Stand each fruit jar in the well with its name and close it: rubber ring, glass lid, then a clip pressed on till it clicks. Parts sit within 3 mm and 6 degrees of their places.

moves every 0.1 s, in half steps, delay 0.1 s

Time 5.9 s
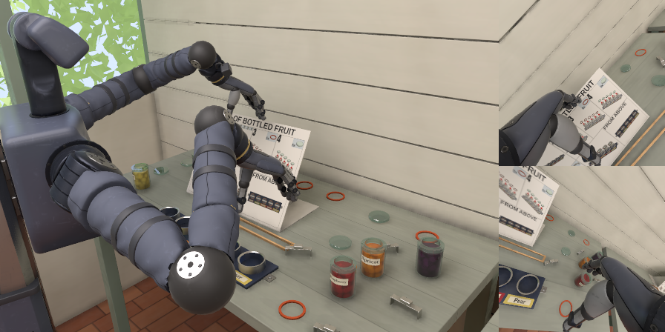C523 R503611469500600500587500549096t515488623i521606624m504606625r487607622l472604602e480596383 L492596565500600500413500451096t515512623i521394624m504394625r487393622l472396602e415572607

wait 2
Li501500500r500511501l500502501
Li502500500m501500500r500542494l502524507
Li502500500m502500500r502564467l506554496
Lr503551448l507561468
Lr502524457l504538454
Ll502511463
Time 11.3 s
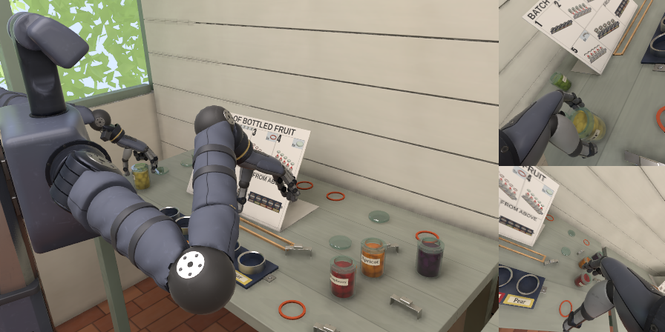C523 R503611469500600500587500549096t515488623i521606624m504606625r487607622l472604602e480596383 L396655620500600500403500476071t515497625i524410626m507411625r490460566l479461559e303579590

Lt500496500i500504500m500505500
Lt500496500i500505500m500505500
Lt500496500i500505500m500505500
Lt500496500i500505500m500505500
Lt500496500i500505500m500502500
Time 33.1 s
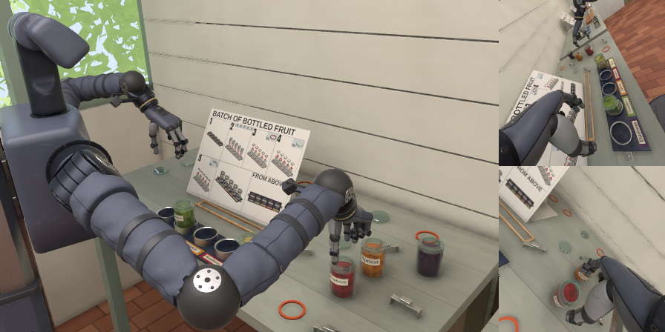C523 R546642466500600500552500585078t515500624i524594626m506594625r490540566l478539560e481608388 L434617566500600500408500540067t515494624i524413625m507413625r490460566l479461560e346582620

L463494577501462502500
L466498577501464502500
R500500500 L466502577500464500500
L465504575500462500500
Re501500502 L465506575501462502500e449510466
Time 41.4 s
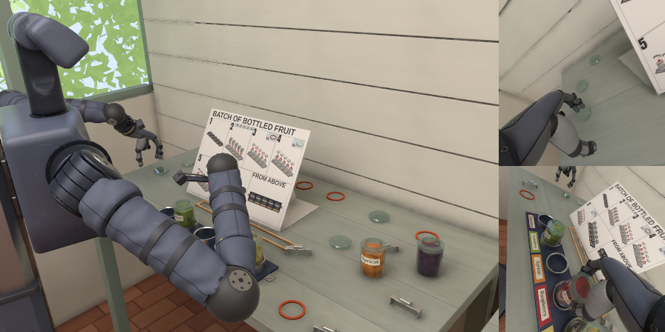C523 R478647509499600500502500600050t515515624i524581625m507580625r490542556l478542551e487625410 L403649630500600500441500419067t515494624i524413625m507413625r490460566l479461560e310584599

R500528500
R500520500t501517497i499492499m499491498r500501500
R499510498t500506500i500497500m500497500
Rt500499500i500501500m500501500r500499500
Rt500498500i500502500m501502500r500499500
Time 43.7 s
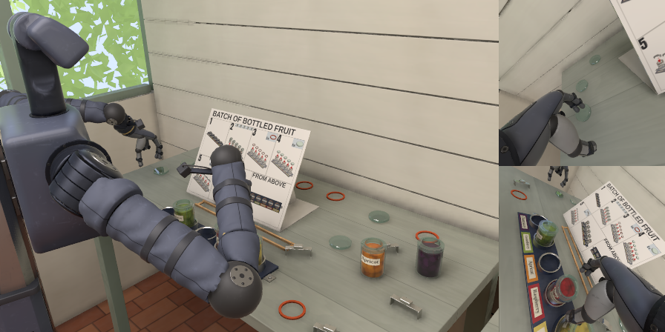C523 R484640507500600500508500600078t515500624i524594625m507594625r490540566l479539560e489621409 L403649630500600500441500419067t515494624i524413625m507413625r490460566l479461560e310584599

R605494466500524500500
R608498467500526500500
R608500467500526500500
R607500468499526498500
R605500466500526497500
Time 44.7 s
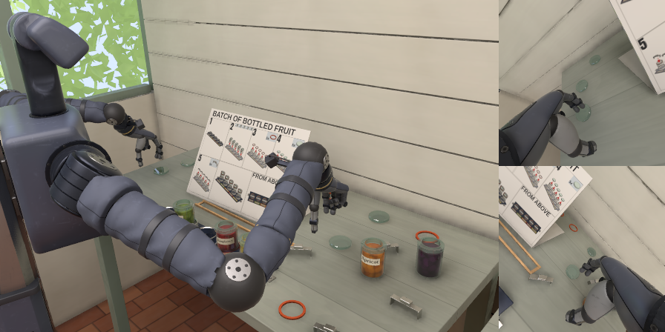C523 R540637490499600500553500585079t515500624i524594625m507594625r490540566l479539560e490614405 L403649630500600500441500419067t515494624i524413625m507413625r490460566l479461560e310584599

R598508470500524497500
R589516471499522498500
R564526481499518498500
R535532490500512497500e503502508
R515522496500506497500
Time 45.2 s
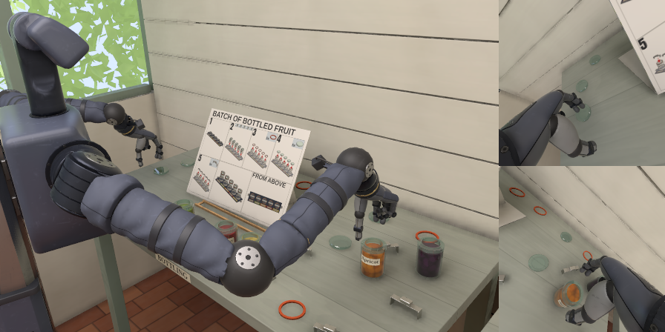C523 R565640483499600500570500572079t515500624i524594625m507594625r490540566l479539560e494613412 L403649630500600500441500419067t515494624i524413625m507413625r490460566l479461560e310584599

R503506498
hold
hold
R500514500498502501500
R500530500
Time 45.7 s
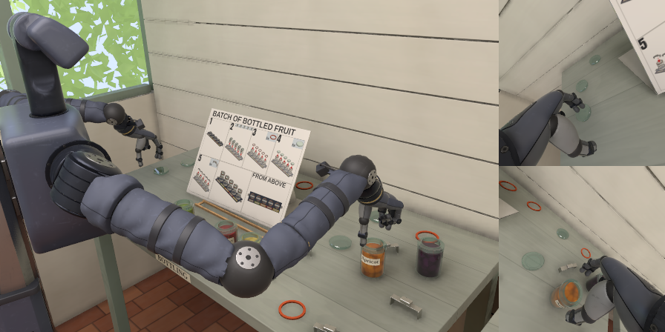C523 R567643483501600500572499570079t515500624i524594625m507594625r490540566l479539560e494613412 L403649630500600500441500419067t515494624i524413625m507413625r490460566l479461560e310584599

R498544501
R499546498
R499540498
R500530500
R498516501
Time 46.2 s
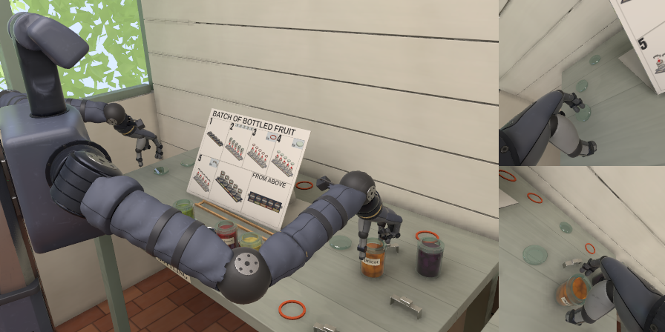C523 R567653482500600500572500569079t515500624i524594625m507594625r490540566l479539560e492617412 L403649630500600500441500419067t515494624i524413625m507413625r490460566l479461560e310584599

R498506501
hold
Rt500504500i500496500m500496500
Rt500505500i500495500m500495500
Ri500495500
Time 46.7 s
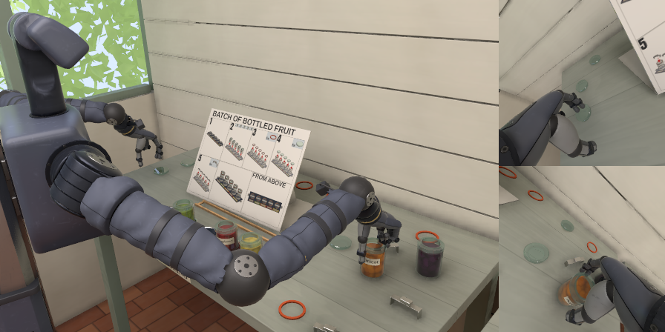C523 R567655483500600500572500569075t515502624i524591625m507592625r490540566l479539560e492618412 L403649630500600500441500419067t515494624i524413625m507413625r490460566l479461560e310584599

Rt500505500i500495500m500495500
Rt500504500i500495500m500495500
Rt500504500i500495500m500495500
Rt500504500i500495500m500495500
Rt500504500i500495500m500495500
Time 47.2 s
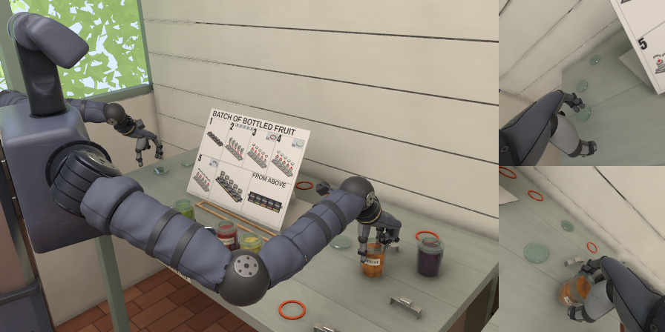C523 R567655483500600500572500569061t515508624i524584625m507585626r490540566l479539560e492618412 L403649630500600500441500419067t515494624i524413625m507413625r490460566l479461560e310584599

Rt500504500i500495500m500495500
Rt500504500i500501500m500495500
Rt500499500i500501500m500500499
Rt500507500i499496500m500497499l500500499
Rt501516498i499491499m500492498r500500497l500500497
Rt501522497i499488499m499489498
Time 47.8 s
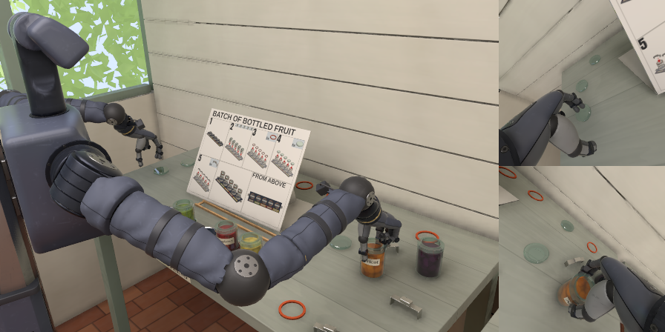C523 R567655483500600500572500569053t515512625i524581626m507580625r490540566l479539559e492618412 L403649630500600500441500419067t515494624i524413625m507413625r490460566l479461560e310584599

Rr500500497l501500497
Rt501522496i499487498m500488497r500500497l501501497
hold
Rr500500497l500500498
Rr500500497l500500498
R499494498
R500472500500498500500
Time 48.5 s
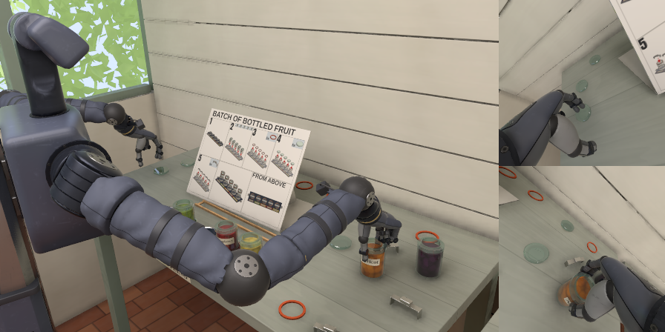C523 R567655483500600500572500569050t515514624i524579625m506579625r490540559l479539554e492618412 L403649630500600500441500419067t515494624i524413625m507413625r490460566l479461560e310584599

R498444501500496500500r499501498l500501498
R492414503500490500500
R485398507500486500500
R470396513500484500500r500501499l500501499
R450410521500484500500
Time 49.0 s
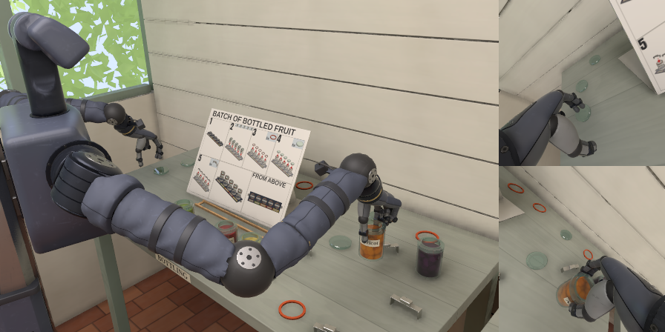C523 R565639483500600500567500574050t515513624i524579625m506579625r490541557l479541551e494612412 L403649630500600500441500419067t515494624i524413625m507413625r490460566l479461560e310584599

R429438530500482500500
R413464537500482500500r500502499
R402486540500484500500e492500483
R401494542500484500500
R401498542501484502500
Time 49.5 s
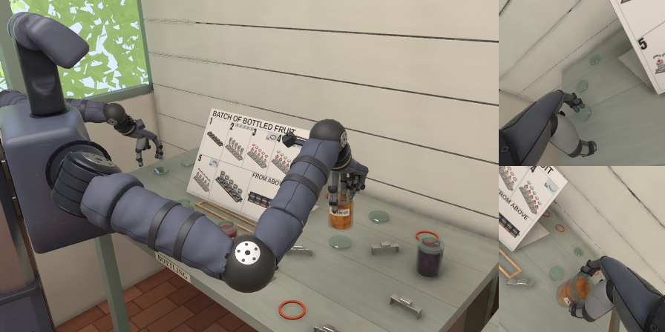C523 R546625491501600499555500583050t515513624i524579625m506579625r490543556l478541551e494609409 L403649630500600500441500419067t515494624i524413625m507413625r490460566l479461560e310584599

R402500543500484503500
R402500543500482503500
R400500544501482502500
R401498542501484502500
R401498542500484500500
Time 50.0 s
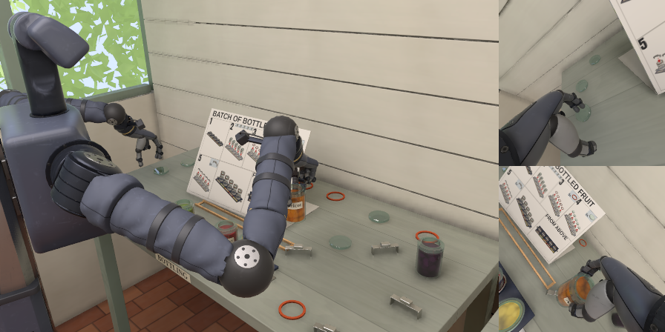C523 R519625502500600500541500591050t515513624i524579625m506579625r490543556l478541551e494612410 L403649630500600500441500419067t515494624i524413625m507413625r490460566l479461560e310584599

R402498543500484500500
R402498543498482501500
R401498542500482503500
R402498540501484502500
R402498540500484500500
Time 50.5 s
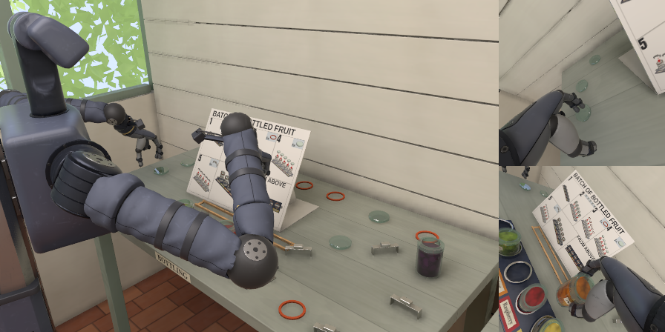C523 R492625513500600499527501596050t515513624i524579625m506579625r490543556l478541551e496615421 L403649630500600500441500419067t515494624i524413625m507413625r490460566l479461560e310584599

R402500540500484500500
R405514541500484500500
R415532538501482502500
R440558527501484502500t502523496
R465574514500486500500
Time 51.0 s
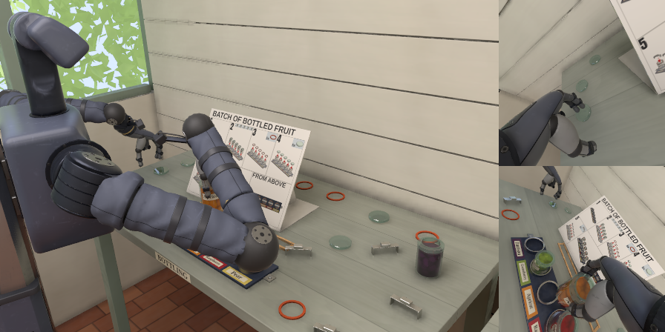C523 R466629524500600500512500599050t515513624i524579625m506579625r490543556l478541551e497620438 L403649630500600500441500419067t515494624i524413625m507413625r490460566l479461560e310584599

R485568504500488500500
R494550499500492500500
R499526498
R500506500501498502500
hold
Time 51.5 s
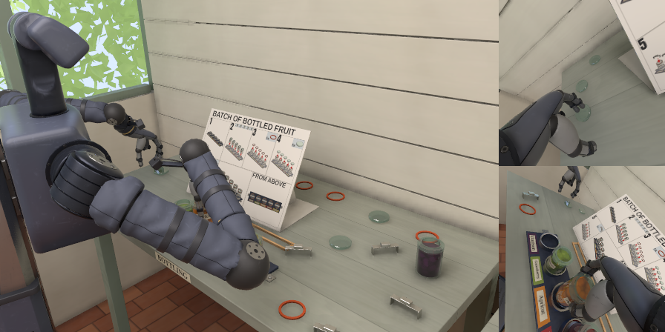C523 R462644526500600499503501600050t515513624i524579625m506579625r490543556l478541551e492628436 L403649630500600500441500419067t515494624i524413625m507413625r490460566l479461560e310584599

R499498498500500500500
hold
hold
R502510499
R502522499
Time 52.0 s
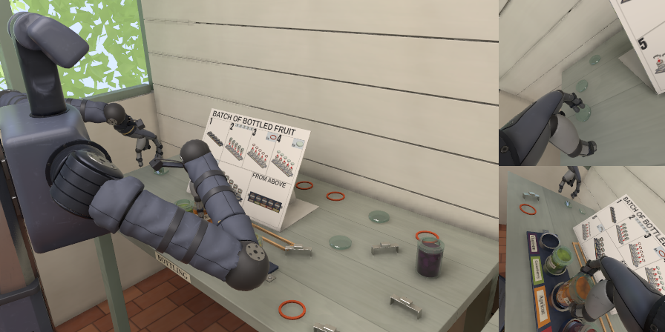C523 R461644526500600500502500600050t515513624i524579625m506579625r490543556l478541551e492628435 L403649630500600500441500419067t515494624i524413625m507413625r490460566l479461560e310584599

R500530497
R500532497
R500528500
R500520500t502517498i499491499m500492499
R500510500t500506500i500497500m500497500
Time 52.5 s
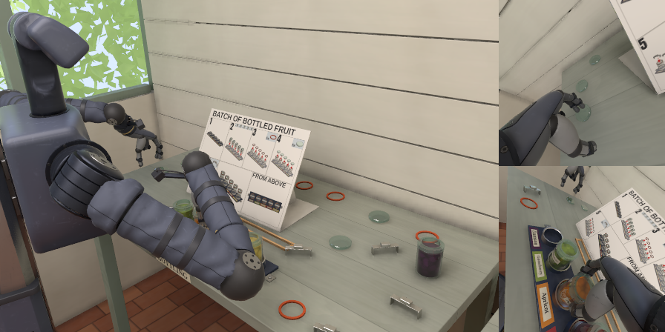C523 R462652526500600499502501600050t515513624i524579625m506579625r490543556l478541551e490632432 L403649630500600500441500419067t515494624i524413625m507413625r490460566l479461560e310584599

Rt500499500i500501500m500501500
Rt500498500i500502500m500502500
Rt500497500i500503500m500503500
Rt500496500i500504500m500504500
Rt499495500i500506500m500506500r500498504l500499503
Rm500505500
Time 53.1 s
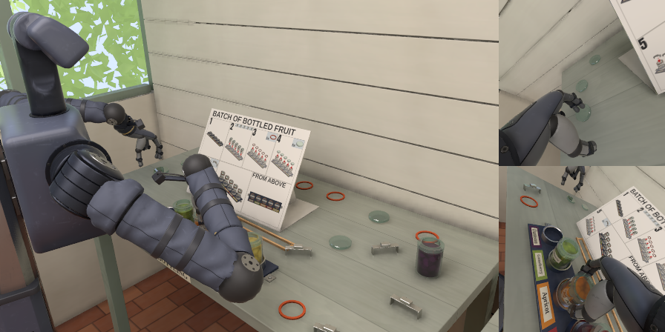C523 R462653526500600500502500600058t516509625i524583625m506582625r490543556l478541551e489632431 L403649630500600500441500419067t515494624i524413625m507413625r490460566l479461560e310584599

Rr500498507l501498506
Ri499501500r500500504l501499503
Rm500501500r500500502l500500502
Rr500500502l500500502
Rt500501500
Rr500500502
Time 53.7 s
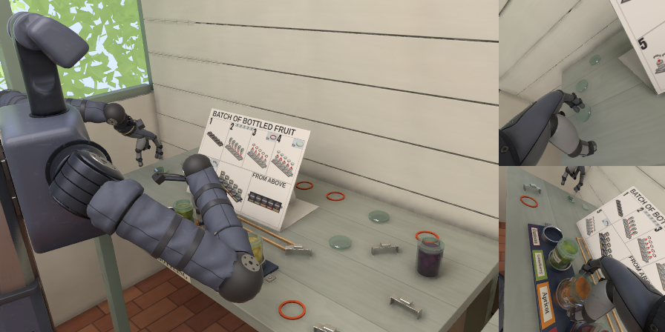C523 R462653526500600500502500600067t515505625i523587625m507588625r490541563l478539557e489632431 L403649630500600500441500419067t515494624i524413625m507413625r490460566l479461560e310584599

Rr500500502l500500502
R499496498
R499478498
R500456500r500499501
R500434500l501500500
R500420500
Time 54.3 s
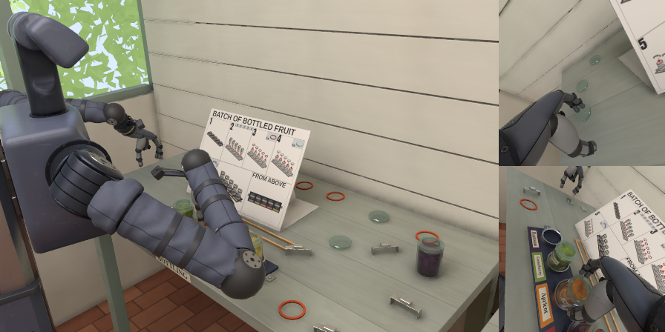C523 R462648525500600500502500600066t515506625i523587625m507588625r490541566l478539559e491630433 L403649630500600500441500419067t515494624i524413625m507413625r490460566l479461560e310584599

R498420501
R498428501
R500444500
R500460500
R500480500
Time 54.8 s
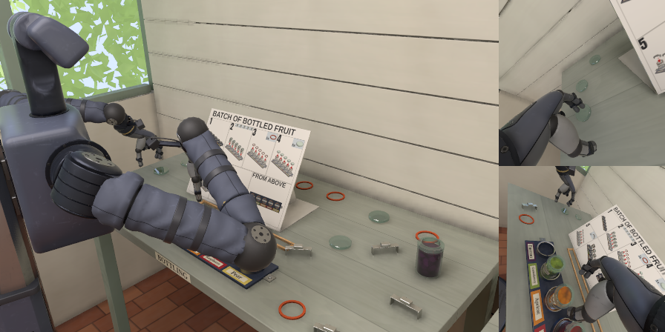C523 R462629526500600500502500600066t515506625i523587625m507588625r490540566l479539559e497621441 L403649630500600500441500419067t515494624i524413625m507413625r490460566l479461560e310584599

hold
hold
B501500500
B508500500
B522500500
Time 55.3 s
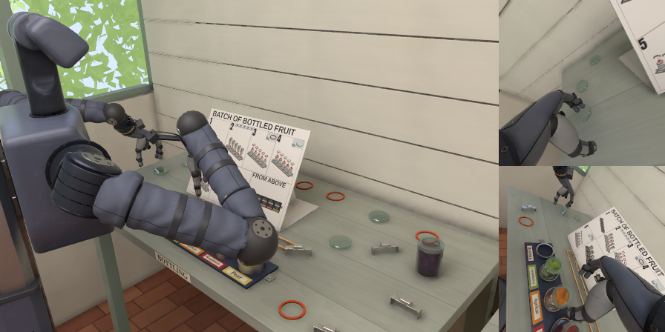C523 R462627526500600500502500600066t515506625i523587625m507588625r490540566l479539559e497619443 L403649630500600500441500419067t515494624i524413625m507413625r490460566l479461560e310584599

B538500500
B549500500
B555500501
R503500500 B557500501
B553500501
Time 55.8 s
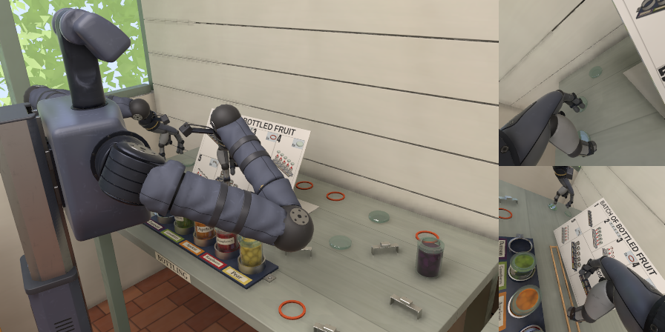C523 R483627537500600499502501600066t515506625i523587625m507588625r490540566l479539559e515619453 L424649642500600500441500419067t515494624i524413625m507413625r490460566l479461560e328584609

B543500500
B530500500
B515500500
B503500508
B499500523
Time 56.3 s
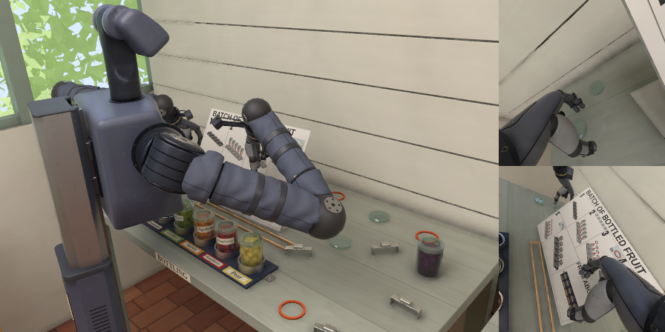C523 R498627546500600499502501600066t515506625i523587625m507588625r490540566l479539559e533619462 L439649650500600499441499419067t515494624i524413625m507413625r490460566l479461560e345584619

R494498499 L493498498 B499500542
B499500555
L501504504 B499500561
R498500501 B499500559
B499500550
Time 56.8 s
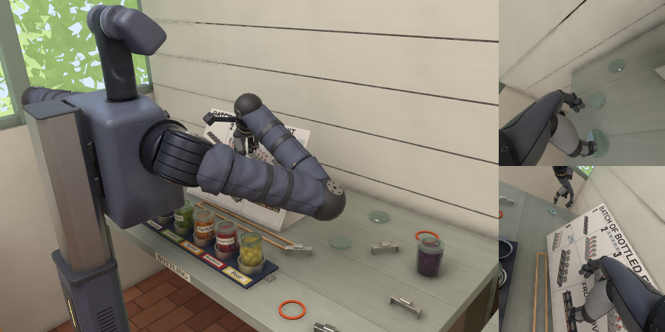C523 R488627560500600499484501599066t515506625i523587625m507588625r490540566l479539559e537619481 L411649652500600500457500410067t515494624i524413625m507413625r490460566l479461560e327584606

B499500534
R503500498 B500500515
L507498499
hold
hold
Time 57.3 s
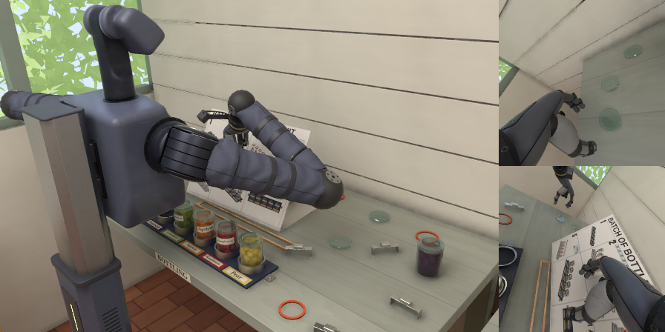C523 R482627565500600499476501597066t515506625i523587625m507588625r490540566l479539559e538619494 L399649651500600500464500407067t515494624i524413625m507413625r490460566l479461560e316584596

L497500500
hold
hold
R502500499
hold
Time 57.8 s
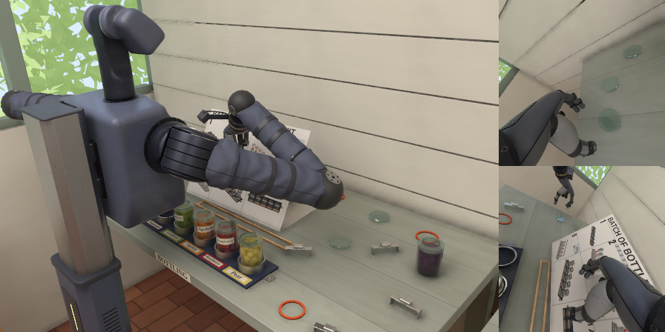C523 R482627565500600500476500597066t515506625i523587625m507588625r490540566l479539559e538619494 L399649651500600500464500407067t515494624i524413625m507413625r490460566l479461560e317584596

hold
R514480489500506500500t500496500i500504500m500504500
R533464474500512500500t500494500i500506500m500506500
R560468456500516500500
R580482440500520500500
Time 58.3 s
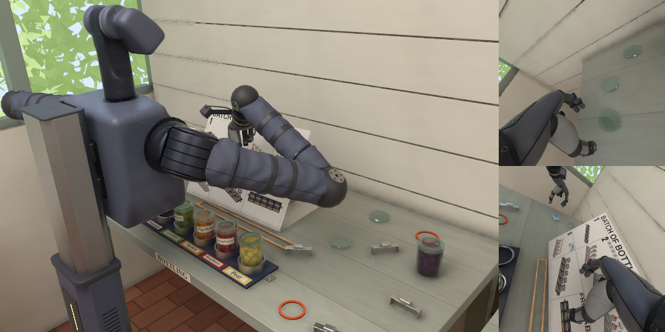C523 R487622561500600500482500598075t515502625i523592625m507592625r490540566l479539559e540617491 L399649651500600500464500407067t515494624i524413625m507413625r490460566l479461560e317584596

R590492433500522500500
R590498433500522500500
R590500433500520500500
R590500433500520500500
R590500433499522498500
